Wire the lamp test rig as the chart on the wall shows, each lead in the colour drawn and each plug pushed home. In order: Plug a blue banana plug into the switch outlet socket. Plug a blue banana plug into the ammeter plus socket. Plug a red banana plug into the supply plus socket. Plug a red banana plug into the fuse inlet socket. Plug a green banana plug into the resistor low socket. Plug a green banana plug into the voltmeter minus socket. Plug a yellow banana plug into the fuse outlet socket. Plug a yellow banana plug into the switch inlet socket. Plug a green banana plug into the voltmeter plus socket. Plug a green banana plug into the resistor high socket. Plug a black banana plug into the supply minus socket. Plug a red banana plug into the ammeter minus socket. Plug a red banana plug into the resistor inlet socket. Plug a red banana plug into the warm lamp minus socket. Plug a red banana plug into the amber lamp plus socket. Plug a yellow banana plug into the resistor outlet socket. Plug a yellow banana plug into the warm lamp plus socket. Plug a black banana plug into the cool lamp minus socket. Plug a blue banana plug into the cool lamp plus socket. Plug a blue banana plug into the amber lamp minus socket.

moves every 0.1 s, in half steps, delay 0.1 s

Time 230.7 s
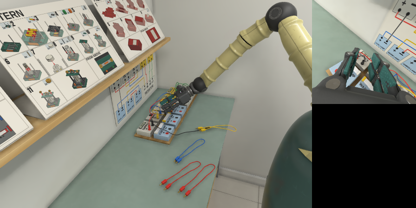C530 R502659521414548486481495598036e625542495

R488510447516474498500e481498492
R488510441518470498500e479498492
R489512435520466496500e479498492
R491514431522462496500e477496490
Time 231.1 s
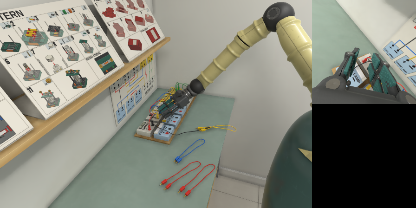C530 R500661510418552476462484591036e622541494

R494518426524460497500e472496487
R496518422526458499500e472496487
R498518420528454499500e472496487
R502520421528450499500e468496485
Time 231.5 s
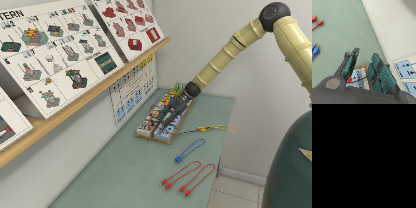C530 R499664493428559463437469572036e617541492

R506524421528448499500e466496483
R508526421530448501500e466498481
R510526423530444503500e466498481
R512524426530442503500e466498481
